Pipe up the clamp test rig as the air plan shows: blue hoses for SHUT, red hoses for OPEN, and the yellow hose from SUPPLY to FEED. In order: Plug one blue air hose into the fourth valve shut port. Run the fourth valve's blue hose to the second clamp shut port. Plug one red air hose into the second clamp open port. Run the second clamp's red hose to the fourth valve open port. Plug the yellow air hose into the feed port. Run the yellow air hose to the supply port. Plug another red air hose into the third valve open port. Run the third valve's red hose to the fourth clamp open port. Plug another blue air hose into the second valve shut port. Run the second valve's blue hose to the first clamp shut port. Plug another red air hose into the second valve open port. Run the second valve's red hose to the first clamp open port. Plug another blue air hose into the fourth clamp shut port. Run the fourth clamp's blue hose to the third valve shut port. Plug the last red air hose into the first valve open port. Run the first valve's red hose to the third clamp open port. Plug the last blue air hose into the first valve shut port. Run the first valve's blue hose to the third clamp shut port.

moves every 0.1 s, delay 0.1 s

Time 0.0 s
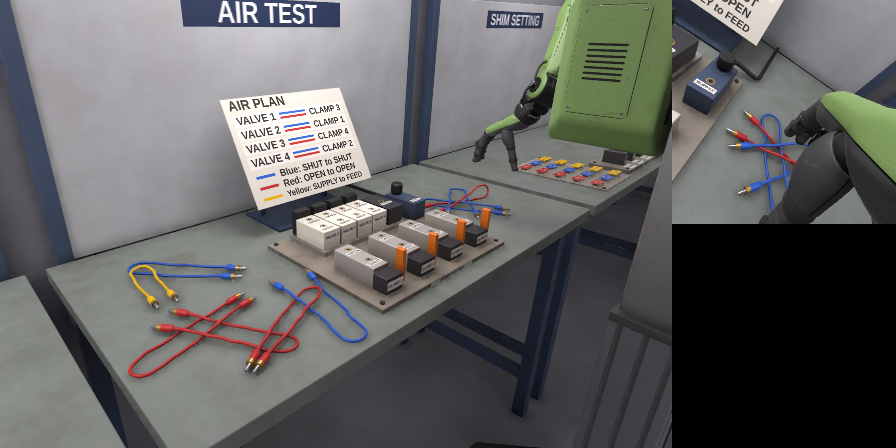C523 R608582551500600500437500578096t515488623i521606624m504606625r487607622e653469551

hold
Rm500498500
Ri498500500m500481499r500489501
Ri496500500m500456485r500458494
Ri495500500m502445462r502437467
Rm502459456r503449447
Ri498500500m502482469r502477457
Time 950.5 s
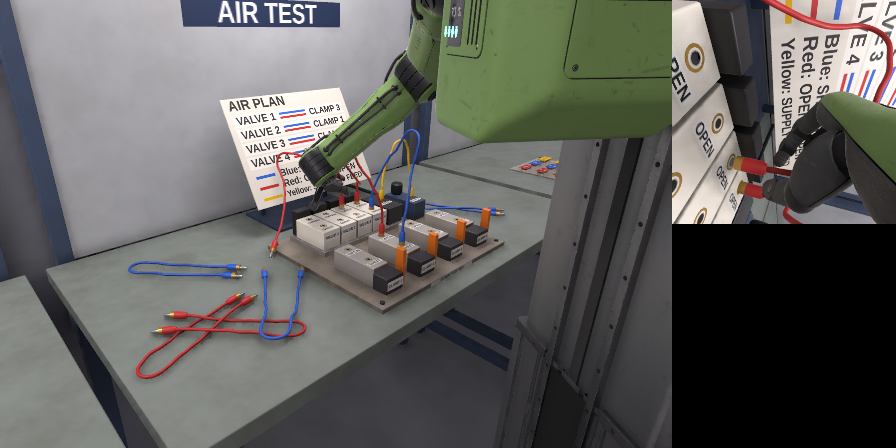C523 R505595532565552555436498577001t520532624i521564625m506533591r488565622e543518476

R499499499500503500500
hold
hold
R500500500499500500500
hold
hold
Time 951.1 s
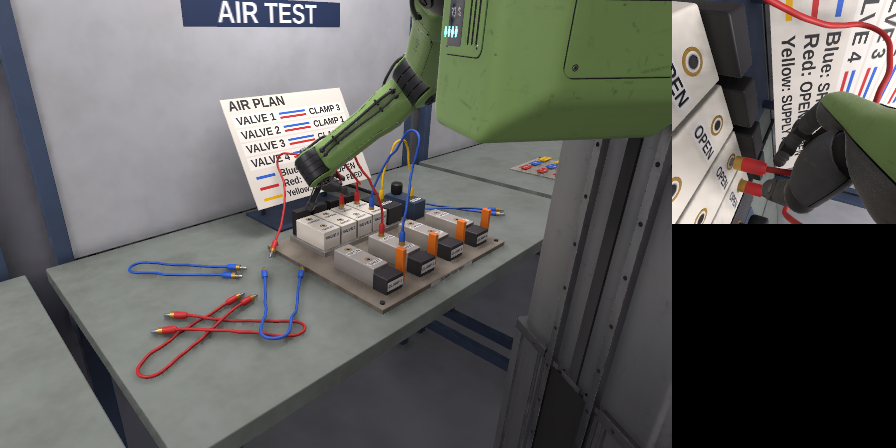C523 R505595532567552554438498579001t520532624i521564625m506533591r488565622e542520475

hold
hold
hold
Rt500509500i500492500
Rt500511499
Rt500509499i500492500
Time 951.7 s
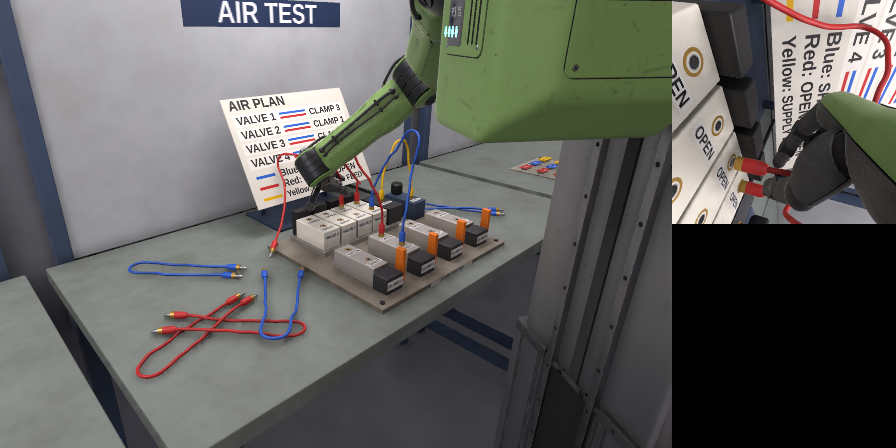C523 R505595532567552553438499579000t520536625i521560625m506533591r488565622e542520475

Ri500494499
hold
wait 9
R501500500
R501505500
R501509499e500509499
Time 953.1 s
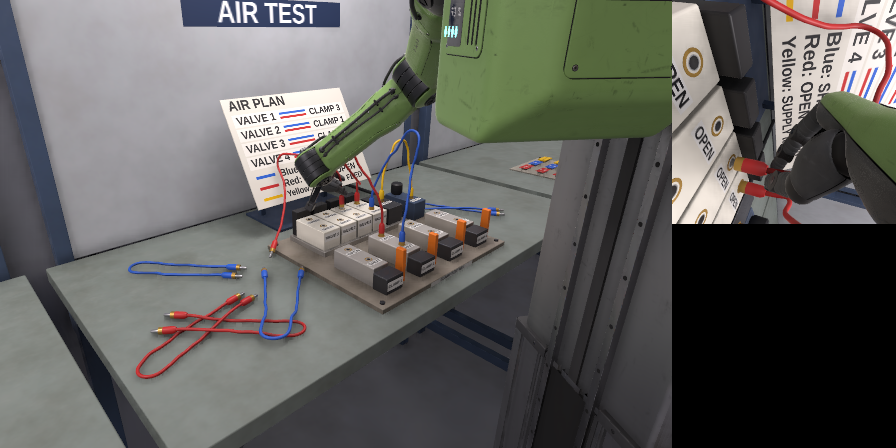C523 R505595532567552553438499579000t520539625i521556626m506533591r488565622e542520475

R500510499e500510500
Rt502504499i500492497
Rt504508497i499488495
Rt506512496i499485494
Rt507517493i499484493
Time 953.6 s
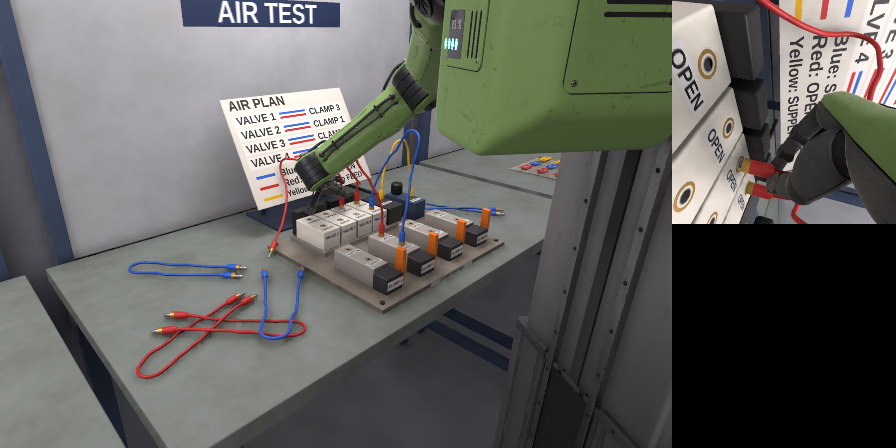C523 R505598532567552553438499579000t518538625i521556625m505533591r488565622e542523475

Rt509520492
Rt510524490
R499503499499502500500
R498504499
hold
hold
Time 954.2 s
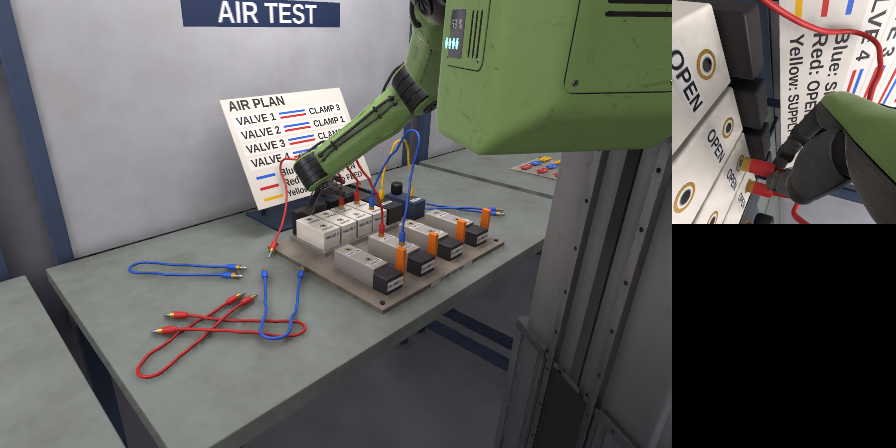C523 R505598532568551552440499580000t519540624i520556625m505534591r488565622e541524474

hold
R499508499e500506499
R498512499e500510499
R498513499t502504499i500494498
R498510500499500501500t504506498i501490497
Rt506508497i501486495
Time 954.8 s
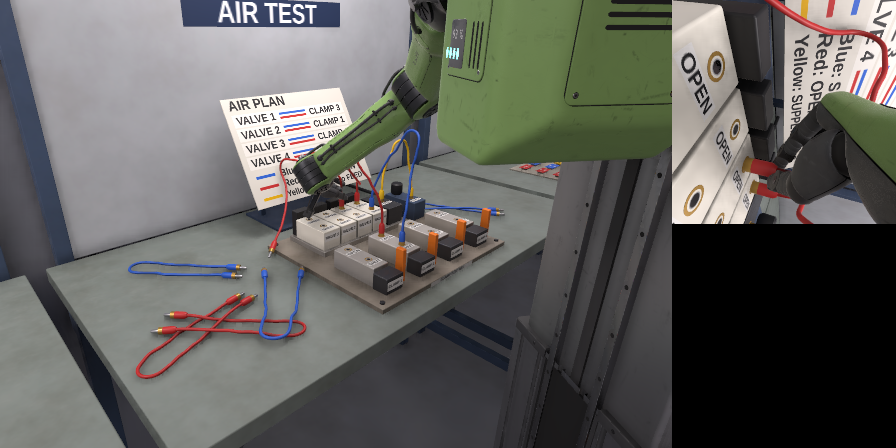C523 R505599532569551552440498580000t517540624i520557626m505534591r488565622e541526474

Rt509512495
Rt512517493i499484494
Rt514521491
hold
hold
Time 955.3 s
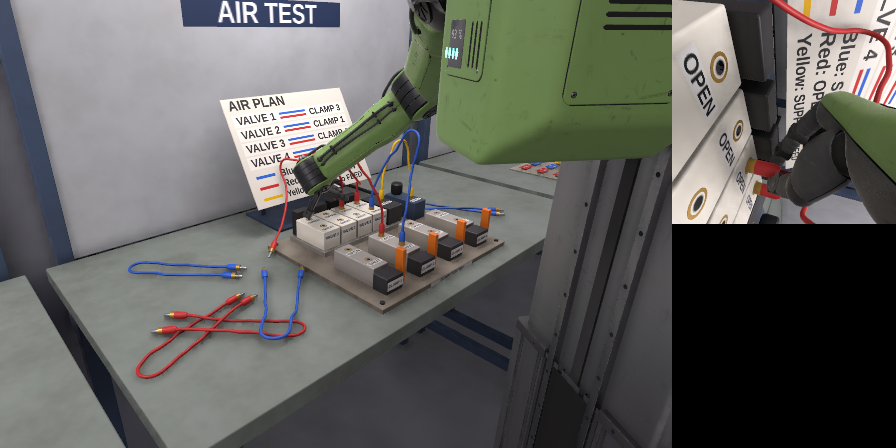C523 R505600532569551551441498581000t517538624i524558626m505533591r488565622e541526474

hold
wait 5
Rt504492500i501504500
Rt506487499i501507500
Rt509485498i501508500
Rt504490499i501507501
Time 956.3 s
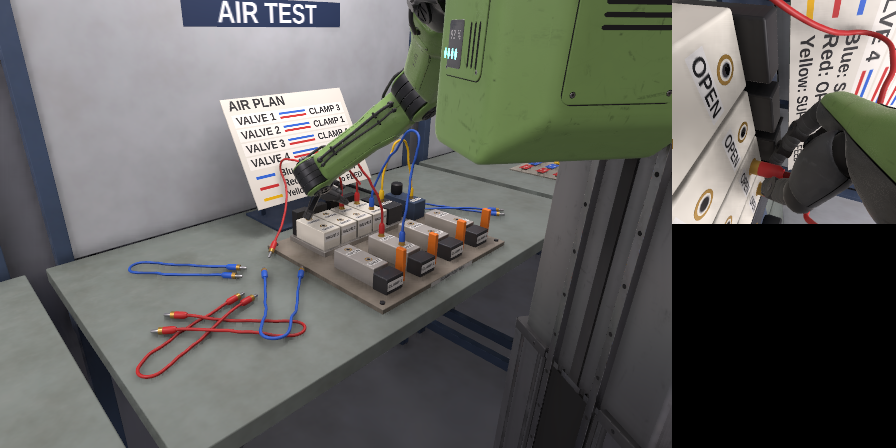C523 R505601532568552551441499580002t522530624i524560626m506533591r488565622e541527474

Rt498502501i502508503
Rt495507502i501503502
Rt496508501i502501501
R498502501t498505500
Ri503501501
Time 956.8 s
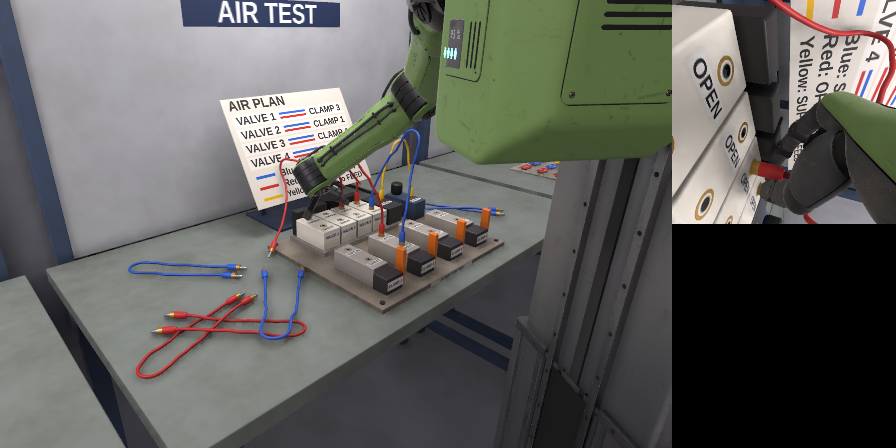C523 R505601532568552551441499580001t521531625i524560627m506533591r488565622e541527474

Ri503502501
Ri502503501
Ri501503500
Ri500506500
Ri499508500
Ri499508500
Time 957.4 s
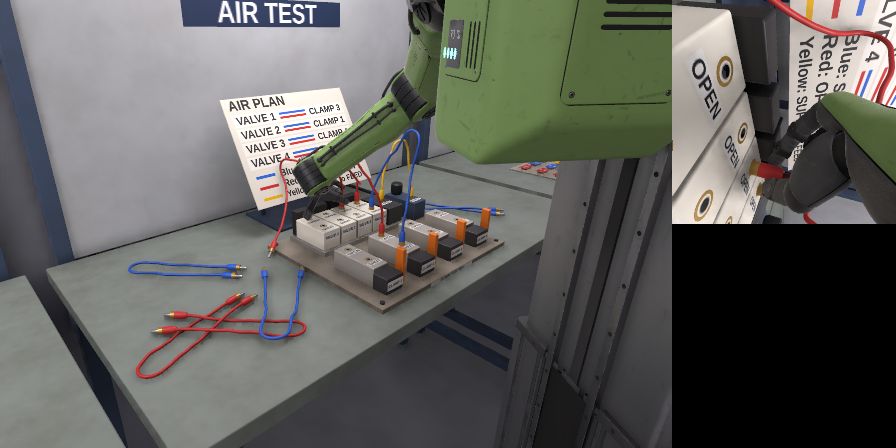C523 R505601531568552551441499580000t520532624i524560626m506533591r488565622e541527474

Ri499508501
hold
R499501501i502503502
R499498501i503498501
R499493501i503495500e500493501
R499490501i503496500e500490500
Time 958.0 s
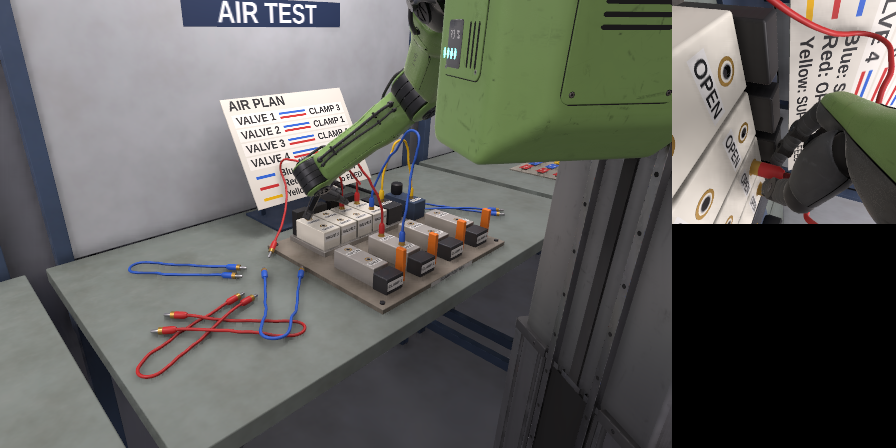C523 R505601531568552551440499580000t520532624i524562627m506533591r488565622e541526474

R500492500i501498500
Ri499501500
Ri497502499
Ri497505500
Ri498502500
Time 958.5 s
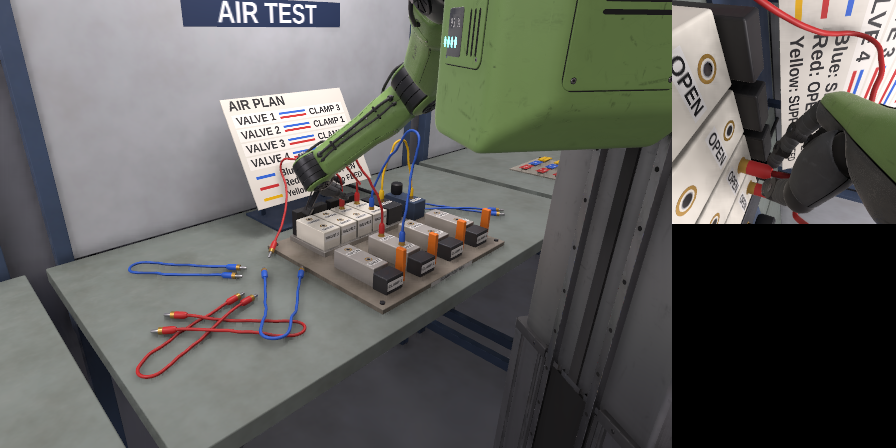C523 R505598532568552552440498580000t520532624i525560627m506533591r488565622e541524474

Rt499500500
Ri498501499
hold
hold
hold
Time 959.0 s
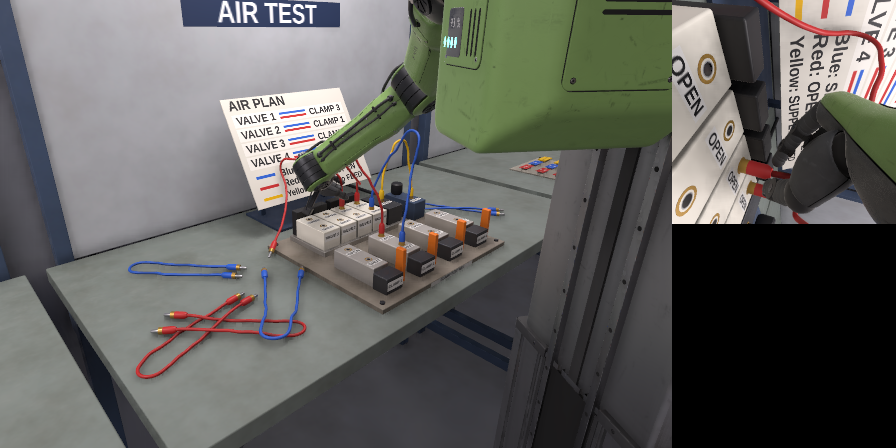C523 R505598532568552552440499580001t520533624i521564626m506533591r488565622e541524474

hold
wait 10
R500499499500499500500
R500498499500498500500
R500497500500496500500
R501497500500496500500
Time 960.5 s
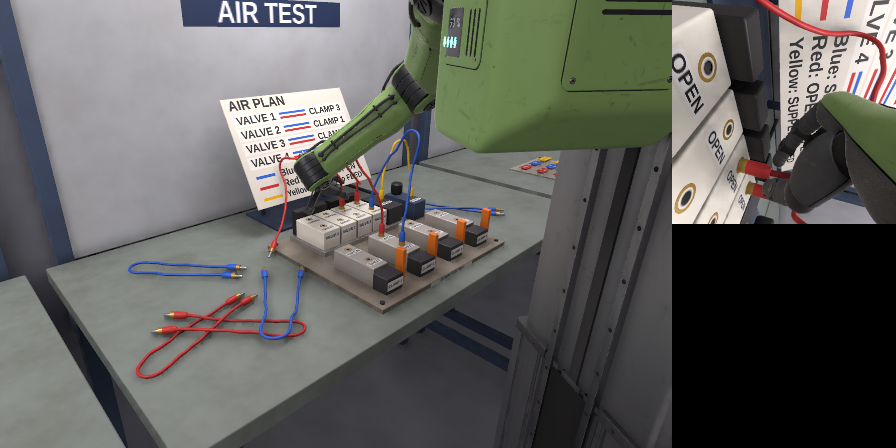C523 R504598532567552553438499579001t520533624i521564626m506533591r488565622e542523475

R501497499500496500500
R500497499500497500500
R501497499500497500500
hold
R500498499500499500500
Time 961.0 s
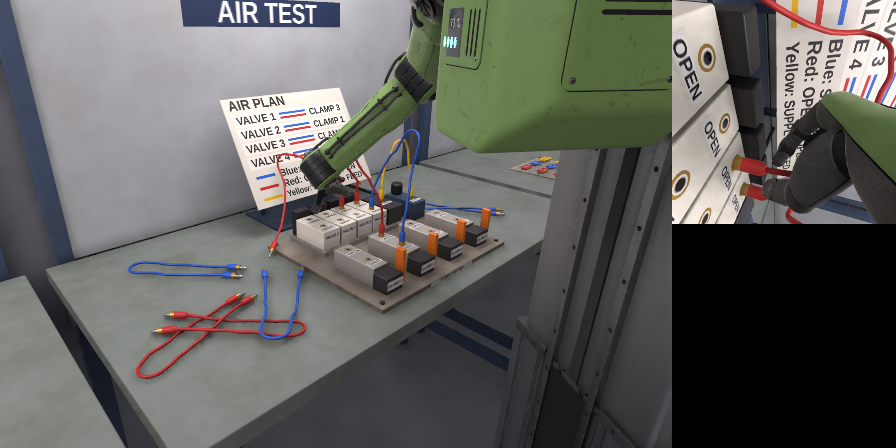C523 R505596532563551558433499574001t520533624i521564626m506533591r488565622e543519477

hold
hold
hold
hold
Rt500508500i500492500
hold
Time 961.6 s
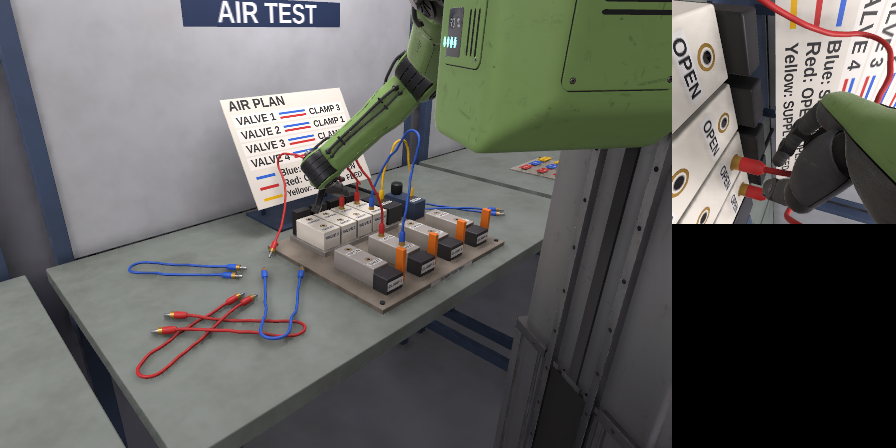C523 R505596531563551558433498574001t520533624i521564626m506533591r488565622e543518477

Ri500492500
Ri500496499
hold
hold
hold
hold
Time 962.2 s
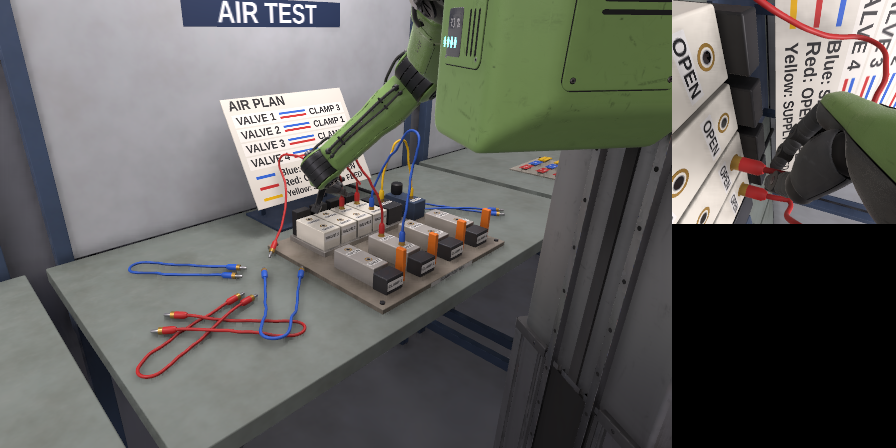C523 R505596531563551558433498574000t520538625i522557626m506533591r488565622e543518477

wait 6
R500499500
R500495500e500494500
R500492499e500491500
R500493499
hold
hold
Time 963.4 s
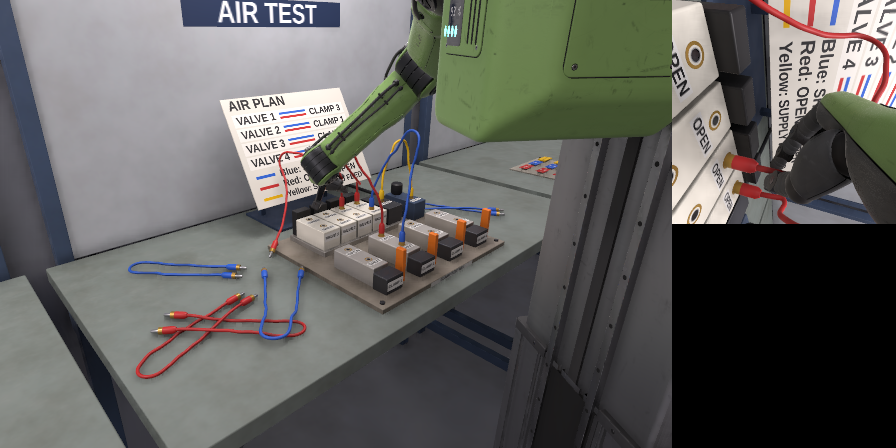C523 R505594532563552558433499574000t520538625i522557626m506533591r488565622e543516477

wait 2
R500498499
R500496499e500496500
R500493499e500493500
R500493499
hold
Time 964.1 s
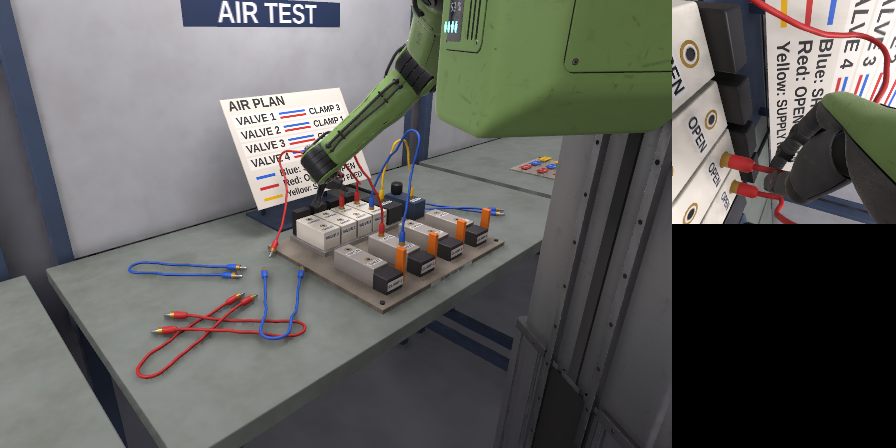C523 R505593532563552558433499574000t520538625i522557626m506533591r488565622e543514477

hold
hold
hold
Rt500506498i499492497
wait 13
Re500498499
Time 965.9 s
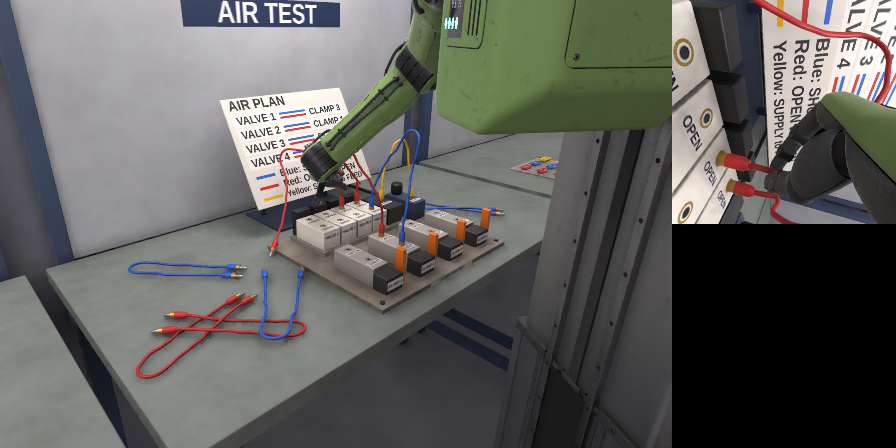C523 R505592532563551558433498574000t520539625i521557626m506533591r488565622e543514477

R500495499e500495499
R500492499e500492500
R500493498500500500500
hold
R499498498
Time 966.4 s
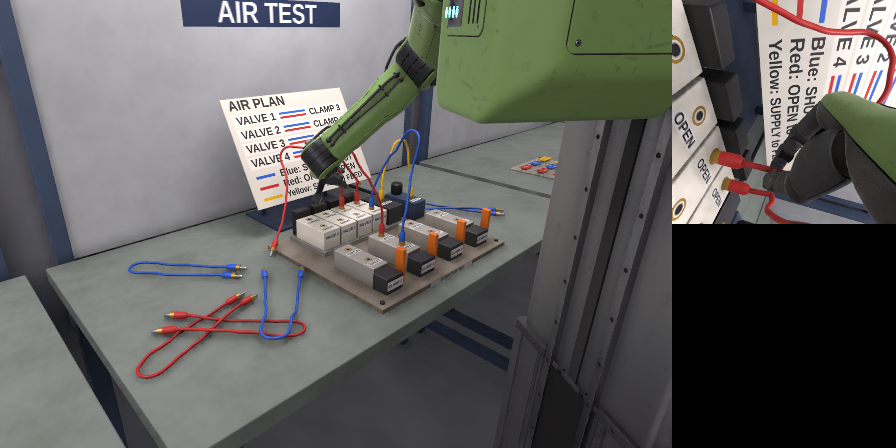C523 R505590532563552558433499574000t522539625i521556626m506533591r488565622e543512477

hold
hold
Rt498498500i500500499r500504500
Rt498491500i500508500r500511500
hold
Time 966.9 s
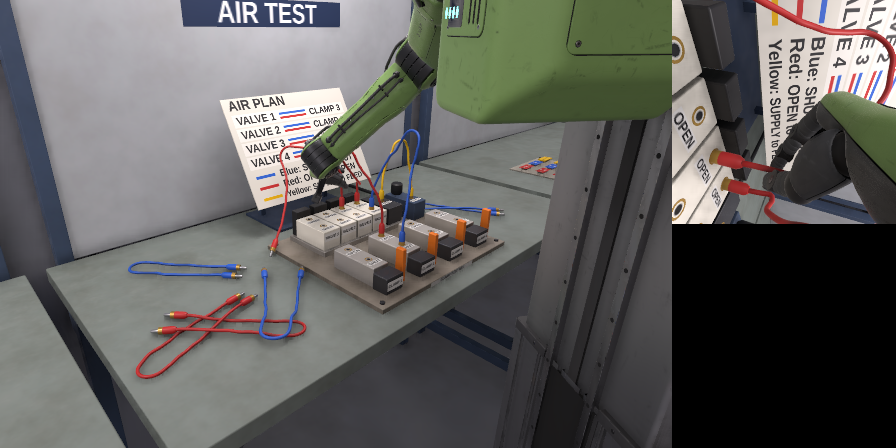C523 R505590532563551558433499574000t521538625i521557625m506533591r488567622e543512477

Rt499493500r500511500
hold
Ri500501500
hold
hold
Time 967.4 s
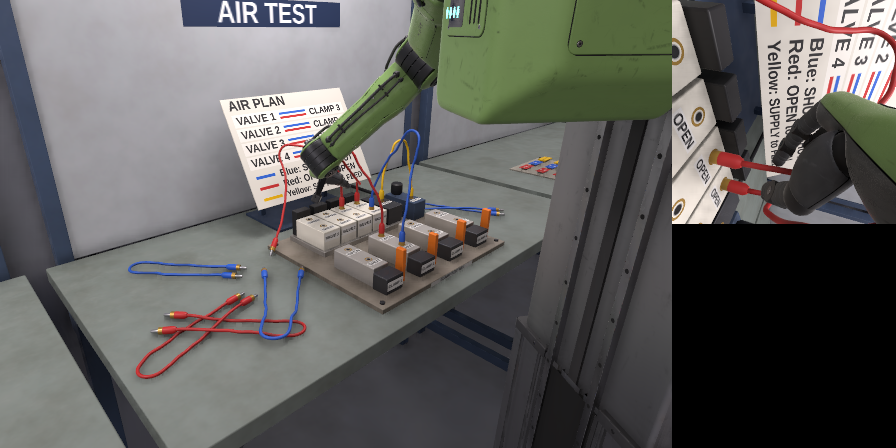C523 R505590532563551558433499574004t520530624i521564626m506533591r488580622e543512477

hold
R498499497
R495499496499500500500
R493500494
R492499491499500500500
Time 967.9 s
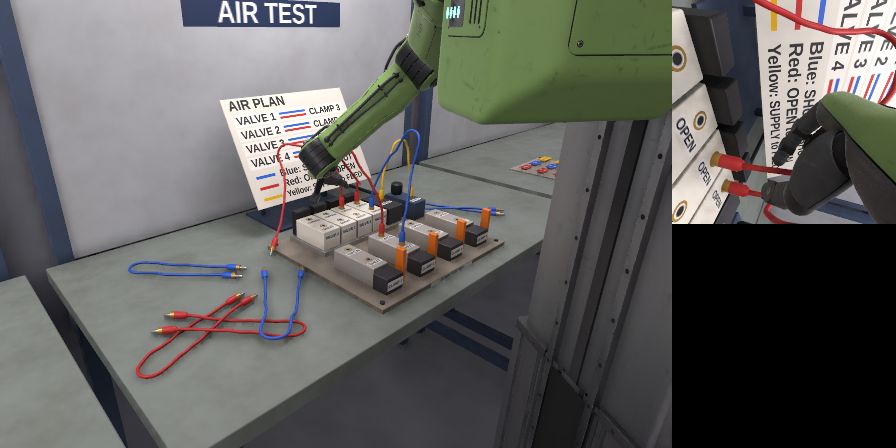C523 R504590530563552558433499574004t520530624i521564626m506533591r488580622e543512477

R492499488499500501500
R492499485
R491498482498500500500
R490497480
R490496479498501500500
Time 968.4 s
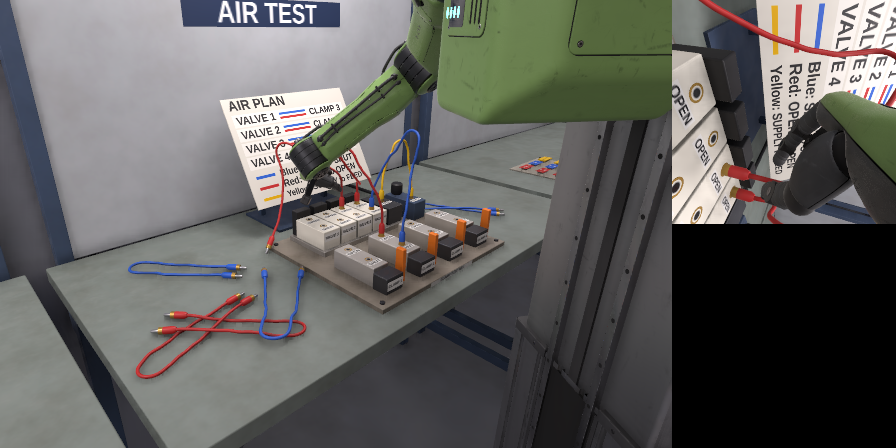C523 R499589523563553557432501574004t520530624i521564626m506533591r488580622e542514476

R490496478498501501500
R489496478498500501500
R489496479497500500500
R489496479497501500500
R490495478497501500500
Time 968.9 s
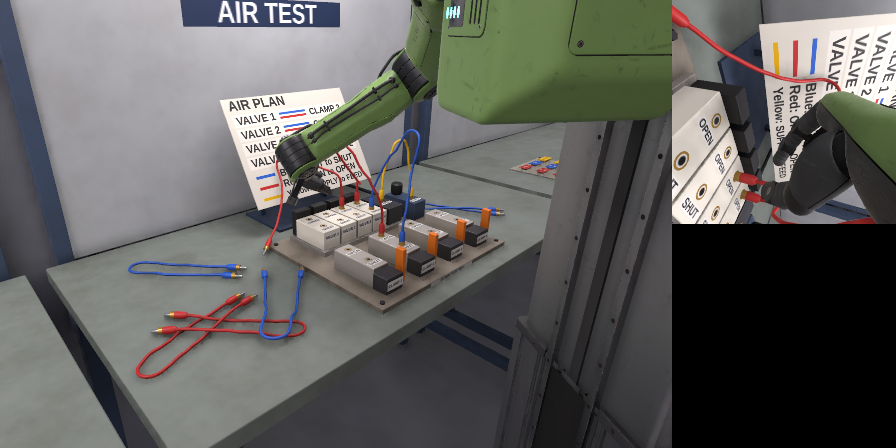C523 R493587511562556554433503574004t520530624i521565626m506533591r488580622e541517474

R490494478497500501500
R492494478497500501500
R493494479497500500500
R493494481497500500500
R494494482
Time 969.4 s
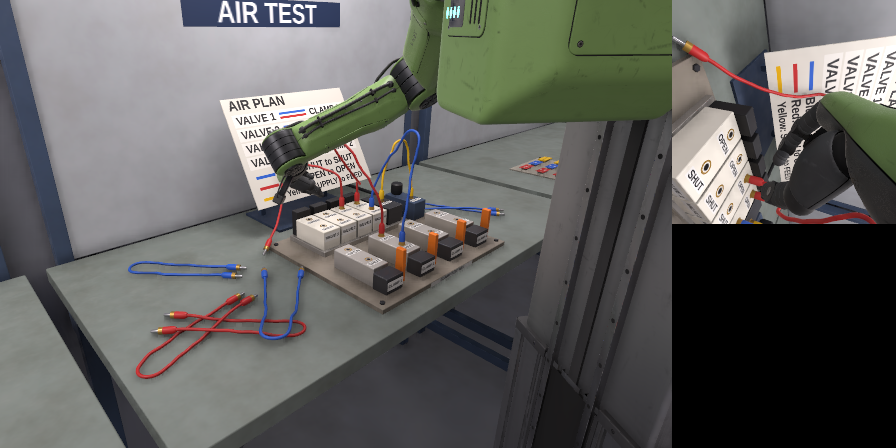C523 R489584499562559552433506574004t520530624i521565626m506533591r488580622e540521472

R495494483498500500500
R496495486498500500500
R496496488498501501500
R497496489
R498496491499500500500
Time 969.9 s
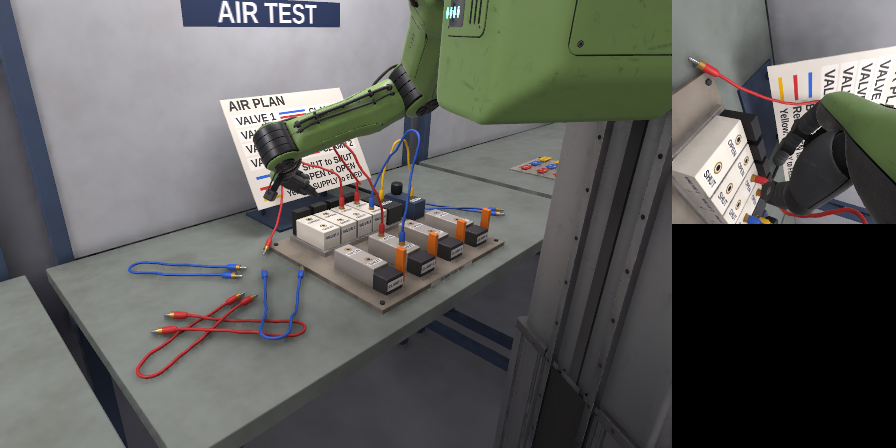C523 R486582491562561549433507574004t520530624i521565626m506533591r488580622e539524470

R498497492499500500500
R498497493499500500500
hold
hold
hold
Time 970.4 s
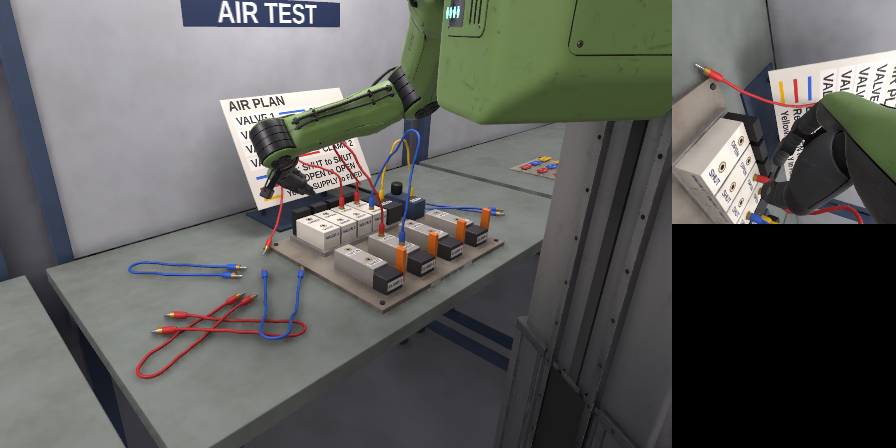C523 R485580488562562549433508574004t520530624i521565626m506533591r488580622e538525470

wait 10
Rt500502500i500499500r500493500
hold
hold
hold
hold
hold
hold
hold
hold
R497500499499498502500
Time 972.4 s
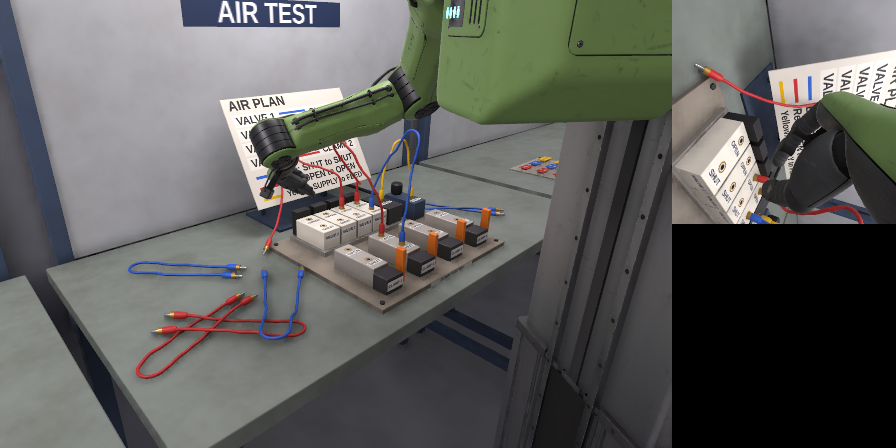C523 R485581488562562549433508574002t520532624i521564626m506533591r488573622e538525470

R495500498499497503500
R493500497499496504500
R491500497498494506500
R488500496498492507500
R487499495497491508500
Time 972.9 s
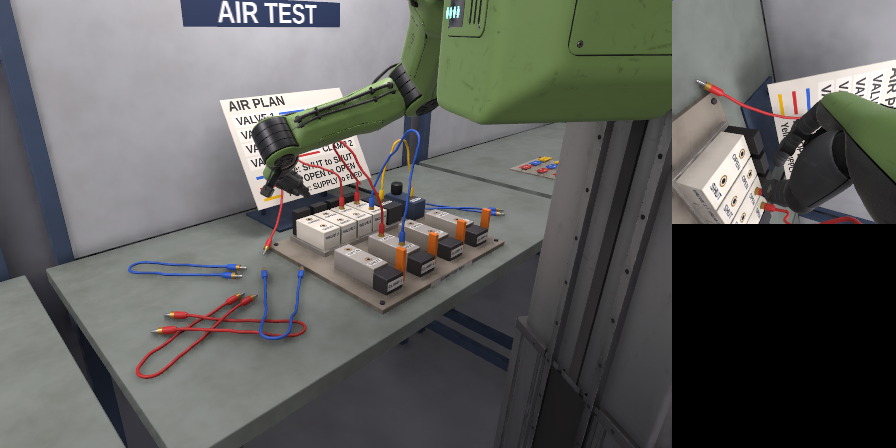C523 R482581487554567551428505569002t520532624i521564626m506533591r488573622e539523471

R485499495496489509500
R482500495496488510500
R482500496495487509500
R483500498495487508500
R485501500495488507500
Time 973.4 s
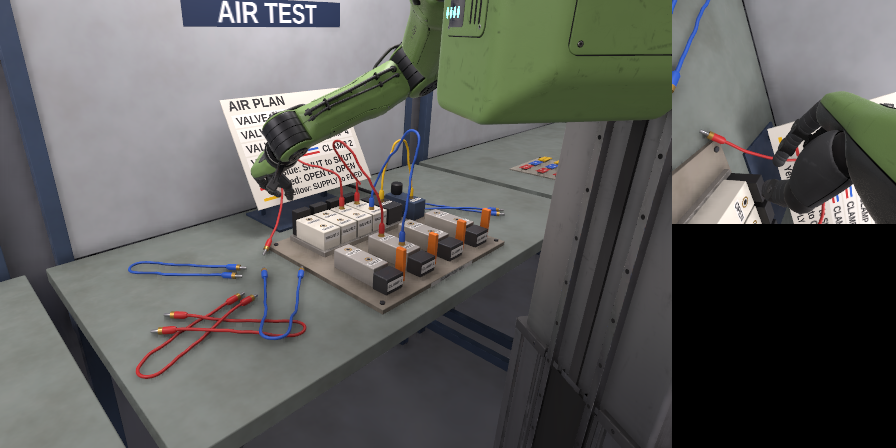C523 R472581485531577555415496552002t520532624i521564626m506533591r488573622e539514476

R487502503496488505500
R488503506496489503500
R489504508496490502500
R491506510496491501500
R492507512495492500500e487479504
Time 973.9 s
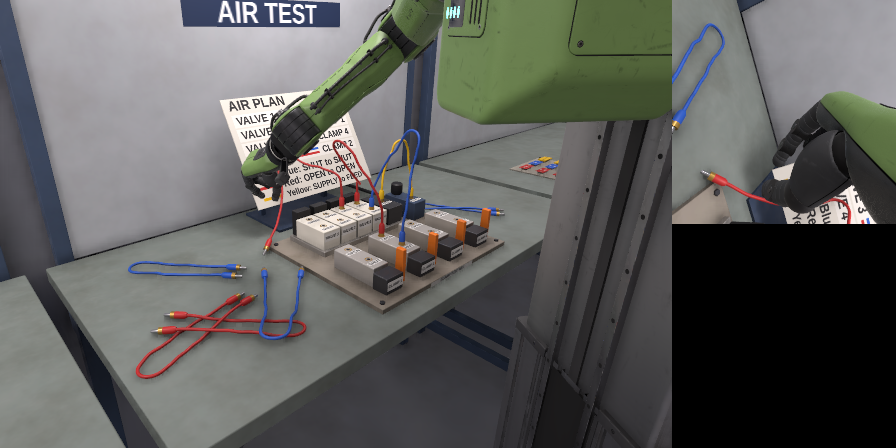C523 R464582487512583554406492533002t520532624i521564626m506533591r488573622e534499482

R493508513494494500500e489483503
R494509512493496501500e489486502
R494509512492498502500
R494509512492499502500
R496509512491499502500
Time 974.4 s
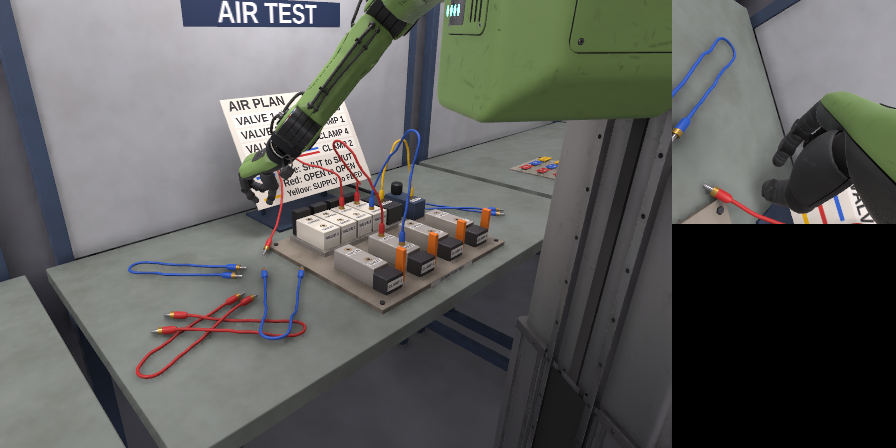C523 R460587493506589545403494524002t520532624i521564626m506533591r488573622e527490483

R497508512490500502500
R498507512490501503500
R499507512490502503500
R500506512490502503500
R501505511490502503500
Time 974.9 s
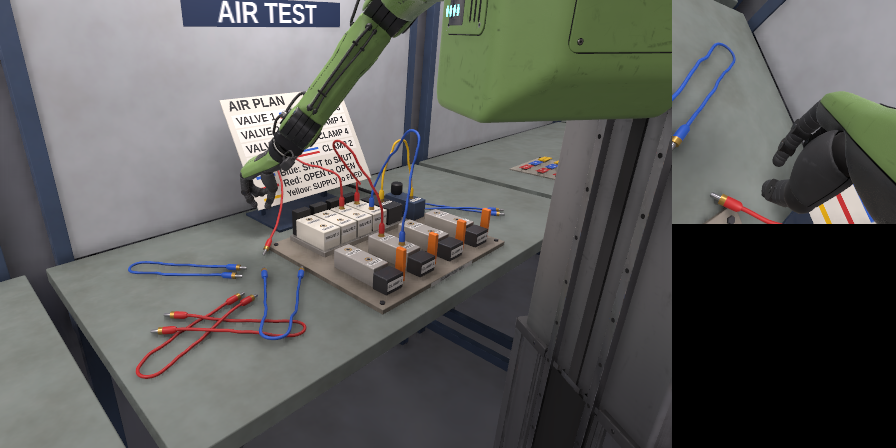C523 R459592499502596527404494526002t520532624i521564626m506533591r488573622e527489484

R501504510491503503500
R502503509492503503500
R502502508492502503500
R502502507493502502500
R503501506495502502500
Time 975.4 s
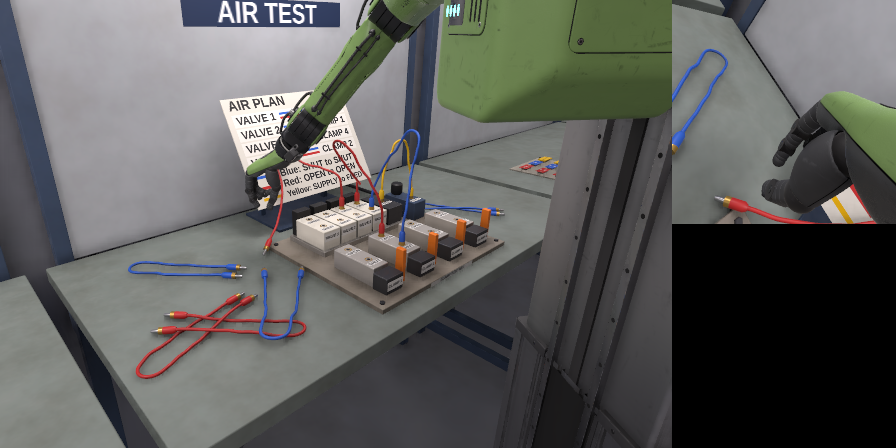C523 R459594504497599510405494531002t520532624i521564626m506533591r488573622e530492483

R503501505496501502500
R503501504496501501500
R502500503496501501500
hold
R500500500
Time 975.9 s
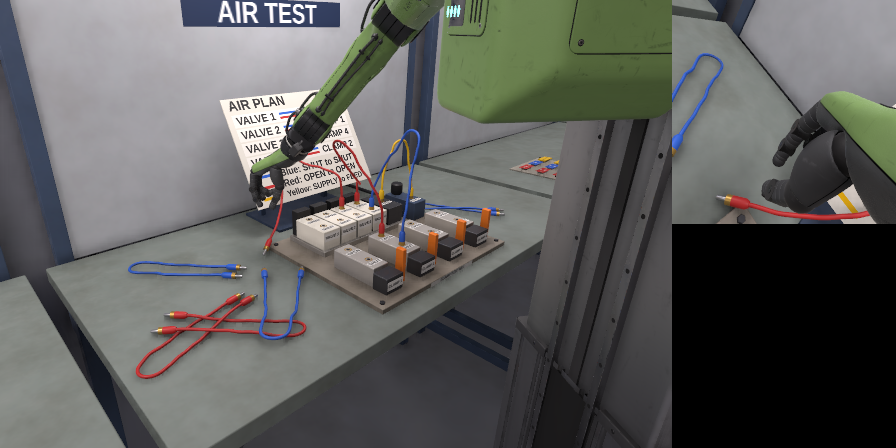C523 R460595507495600501406495534002t520532624i521564626m506533591r488573622e531493483

hold
hold
hold
R500505500e499505500
R500513500e499513500
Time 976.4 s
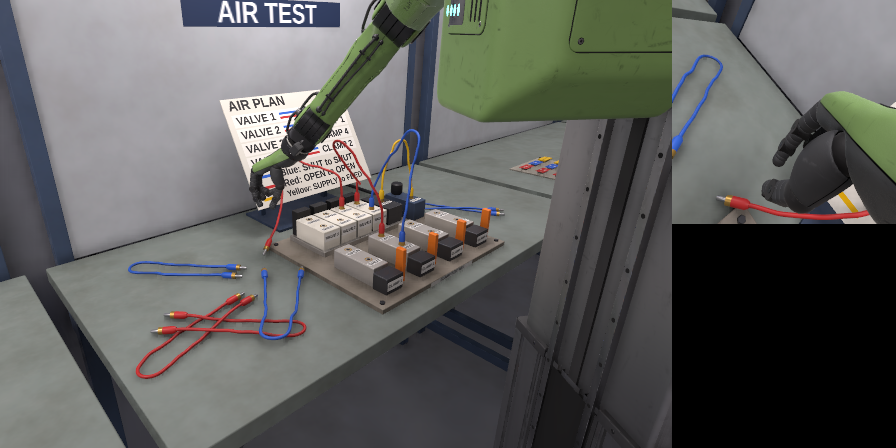C523 R461595507494600501406494534002t520532624i521564626m506533591r488573622e532494483

R500521500e501521500
R499525500e504527499
R499526500e505528499
R499524500e502525499
R499519500e496517501
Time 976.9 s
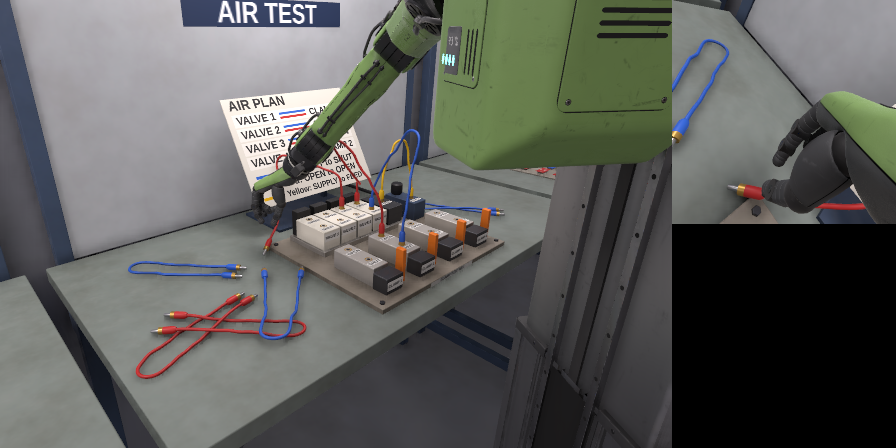C523 R461607506494600501406493534002t520532624i521564626m506533591r488573622e533505483

R499511500
R499503500
hold
hold
hold
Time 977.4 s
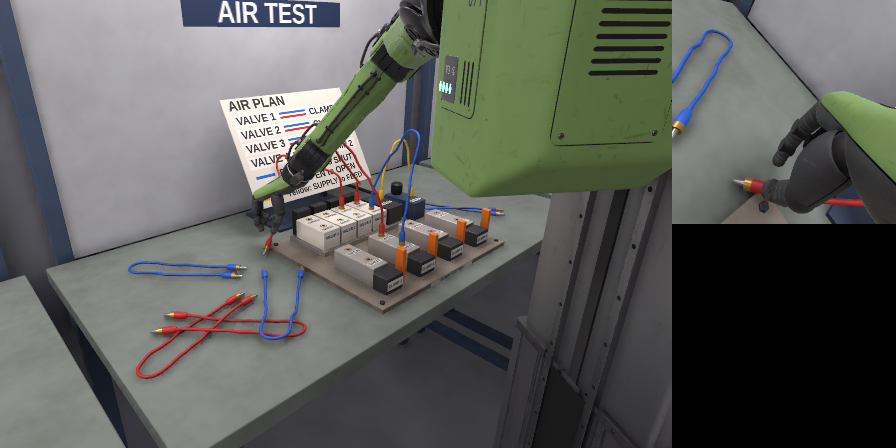C523 R460611507495600501406494534002t520532624i521564626m506533591r488573622e532510483

hold
R501502501500500501500
R501503502501500502500
R502505504501501502500
R503506505502501503500
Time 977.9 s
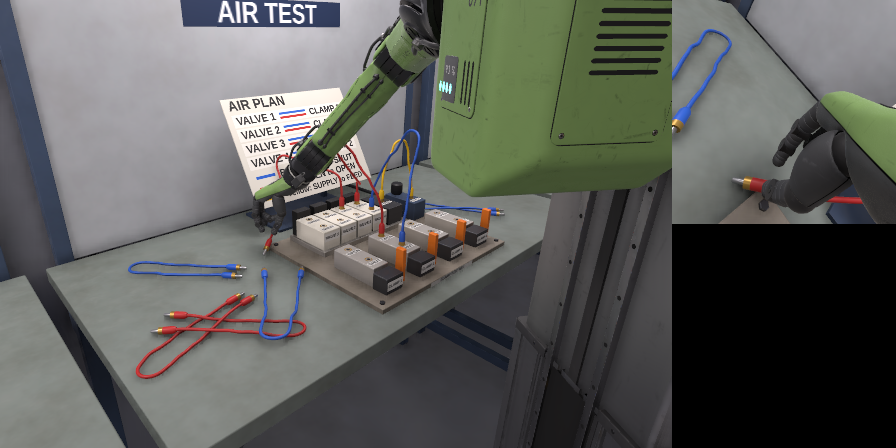C523 R461612507493600502406493534002t520532624i521564626m506533591r488573622e533511483

R503507506502500503500
R502508506502500503500
R502508505
R502506504501501502500
R501505503501501502500
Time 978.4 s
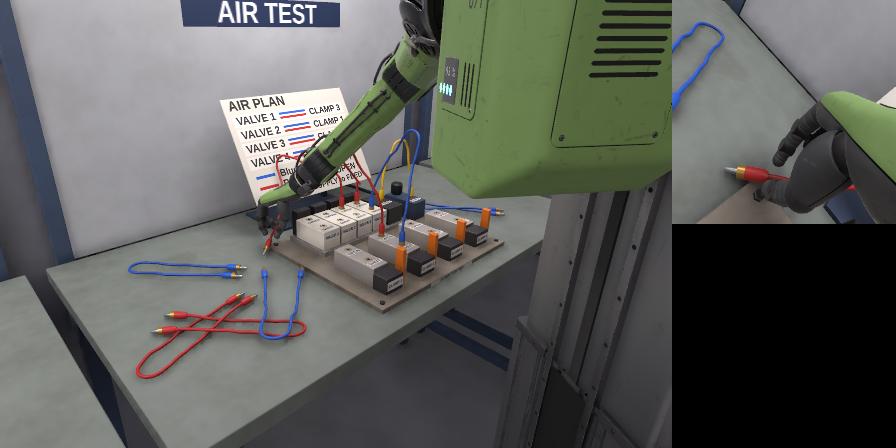C523 R462616511488599505407488535002t520532624i521564626m506533591r488573622e537519481

R501504503
R501504502501500501500
R501503502
hold
R500500501
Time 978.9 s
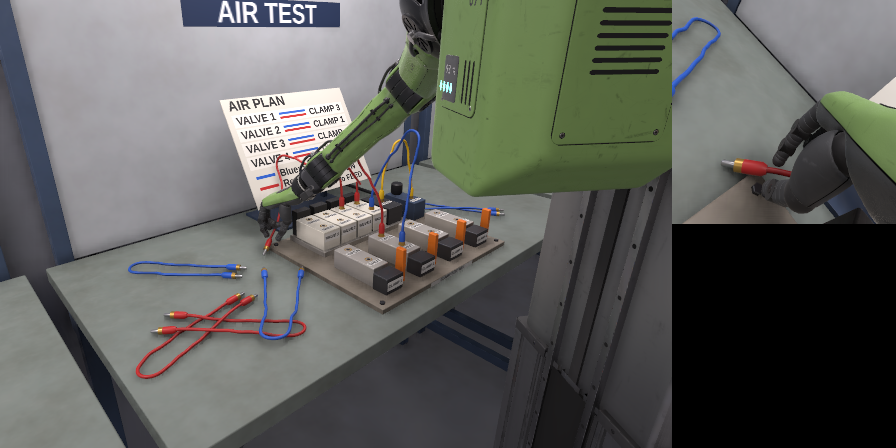C523 R463618512486599506408485535002t520532624i521564626m506533591r488573622e539524479

hold
hold
Rt500506500i500493500
Rt500509500i500492500
Ri500492500
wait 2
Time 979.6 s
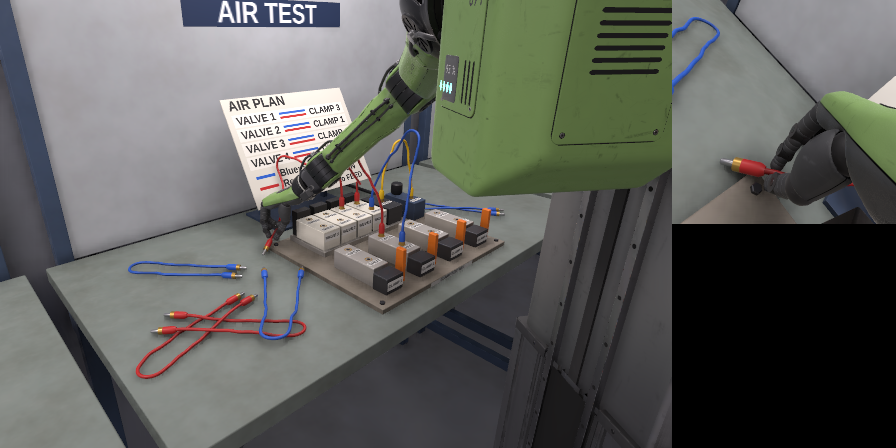C523 R462618512486599506408485535000t520538625i521557626m506533591r488573622e539524479

hold
hold
hold
hold
hold
